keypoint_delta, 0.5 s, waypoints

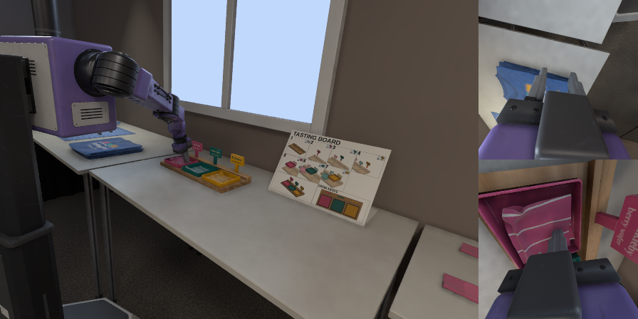R -248 441 1357, 21 94 27, 59 -34 74, 0. L -655 301 1319, 9 99 11, -66 14 -74, 44. Base. Camera 473, 2 29 96, 100 -8 0

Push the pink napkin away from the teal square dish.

R505503505499500500498500501 L500501500501500501501500500 B500500501
